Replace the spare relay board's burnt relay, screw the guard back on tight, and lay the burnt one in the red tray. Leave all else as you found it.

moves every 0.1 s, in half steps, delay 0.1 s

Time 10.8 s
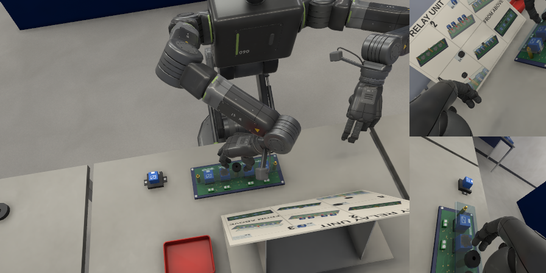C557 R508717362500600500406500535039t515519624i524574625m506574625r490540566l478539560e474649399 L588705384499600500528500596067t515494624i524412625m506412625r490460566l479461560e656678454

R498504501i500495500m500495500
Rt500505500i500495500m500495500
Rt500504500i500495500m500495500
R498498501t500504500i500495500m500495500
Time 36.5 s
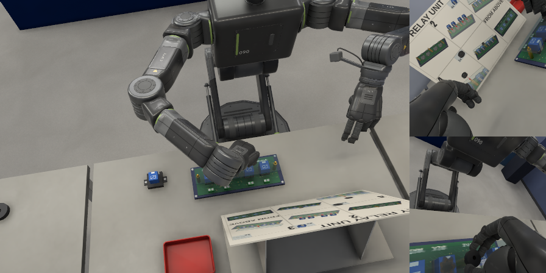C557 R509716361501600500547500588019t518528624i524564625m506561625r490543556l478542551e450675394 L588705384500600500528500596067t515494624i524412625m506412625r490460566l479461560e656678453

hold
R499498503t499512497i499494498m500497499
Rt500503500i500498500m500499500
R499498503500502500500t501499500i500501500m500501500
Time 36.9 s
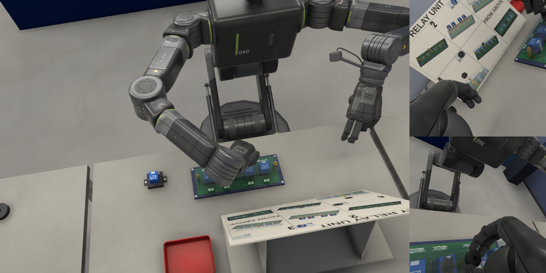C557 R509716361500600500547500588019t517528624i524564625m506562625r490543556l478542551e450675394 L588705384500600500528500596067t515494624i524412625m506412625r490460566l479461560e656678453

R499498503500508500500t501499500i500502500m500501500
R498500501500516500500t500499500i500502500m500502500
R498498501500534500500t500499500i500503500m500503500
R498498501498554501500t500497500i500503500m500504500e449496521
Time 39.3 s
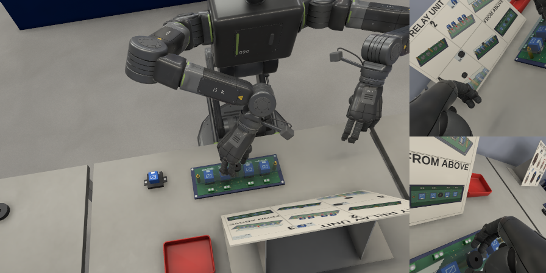C557 R508716361501600500422501438031t515524625i523570625m506569625r490540566l478539559e456647402 L588705384500600500528500596067t515494624i524412625m506412625r490460566l479461560e656678454

R499500506503622501500e582504490
R499496503500618500500
R498498501500582500500
R497500502500536500500
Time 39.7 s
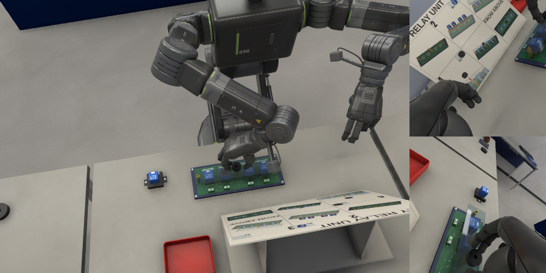C557 R509716362501600500402501519031t515524625i523570625m506569625r490540566l478539559e472649399 L589705384499600500528500596067t515494624i524412625m506412625r490460566l479461560e656678454

hold
hold
hold
Rt500505500i500495500m500496501
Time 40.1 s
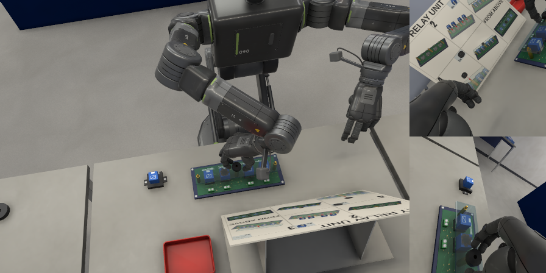C557 R509716362500600500406500535031t515524625i523570625m506569625r490540566l478539559e473650398 L588705384500600500528500596067t515494624i524412625m506412625r490460566l479461560e656678454

Rt500506500
R498498501t500506500i500495500m500495500
Rt500505500i500500499m500499500
Rt500501499i500498499m500498499
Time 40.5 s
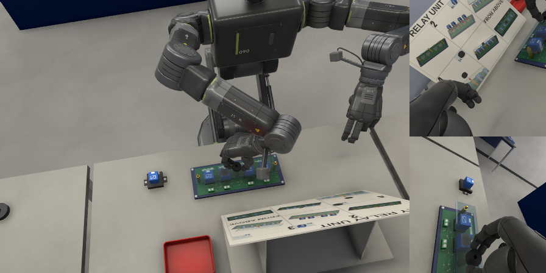C557 R508716362500600500406500534023t515529625i524567626m506566626r490540566l478539559e473650398 L588705384499600500528500596067t515494624i524412625m506412625r490460566l479461560e656678454

Rt500506498i500495499m500496498
Rt501512496i499491498m500492497r500500497l501500498
R498498501t501515496i499490498m500491497
R498498501500488500500t501516495i498490497m500491496r500500497l501501497
R498498501500462500500m500491497r500500497e495484508
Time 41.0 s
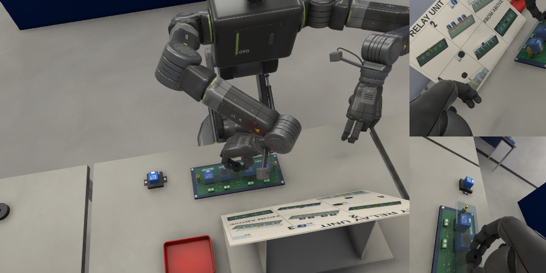C557 R509717362500600500406500534019t515531624i524566625m506565625r490540563l479539558e473650398 L588705384499600500528500596067t515494624i524412625m506412625r490460566l479461560e656678454

R498498501500432500500l501500498
R497496499500404500500r500500497l500500498
R499496498500386500500e444472519
R499498498500382500500i499491498r500501497l500500498
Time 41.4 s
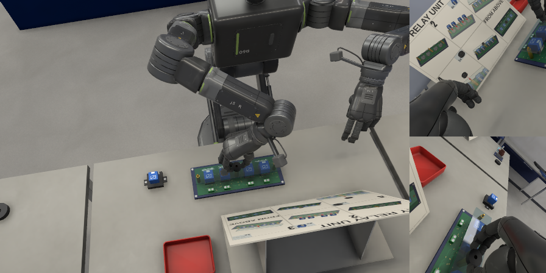C557 R508717362500600501402500480019t515531624i524565625m506565625r490540560l479540555e469646400 L588705384499600500528500596067t515494624i524412625m506412625r490460566l479461560e656678454

R499498498500380500500e416482525
R499498498499378498500t504516495r500501498l500501498
R500498500499380498500
R500498500499380498500e387526532
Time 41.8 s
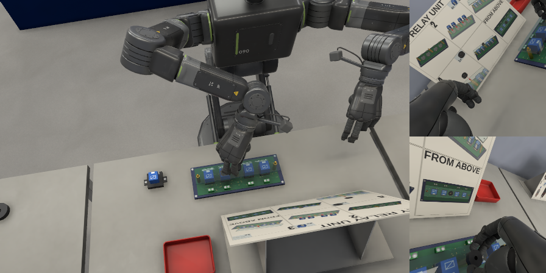C557 R508717362500600501451500413019t514530624i524564625m506564625r490541558l478541553e452643405 L588704384499600500528500596067t515494624i524412625m506412625r490460566l479461560e656678454

R502498499501384497500i499493498m500493497r500501499l500501498
R502498499502394499500e411538531
R502498499499400498500
R503498501499408498500r500501499
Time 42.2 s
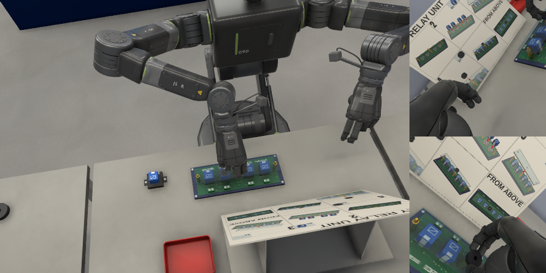C557 R508716362499600501528501404019t515529624i524564625m506563625r490542557l478542551e431649412 L588705384500600500528500596067t515494624i524412625m506412625r490460566l479461560e656678453

R503498501501414497500
R503498501501418497500
R503498501501418497500e484564486
R503498501502418499500
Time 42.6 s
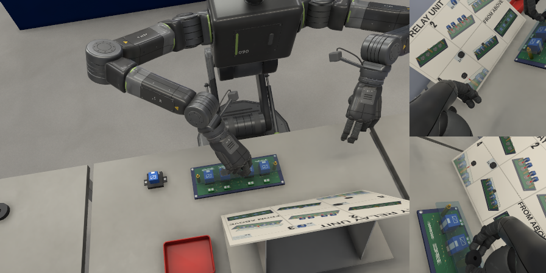C557 R508716362499600500579501438019t516529624i524563625m506563625r490543556l478542551e421659414 L588705384500600500528500596067t515494624i524412625m506412625r490460566l479461560e656678453

R503498501502414499500
R504498502502406499500
R502498503503400498500
R502498503503392498500t500518494i498493498m500495498
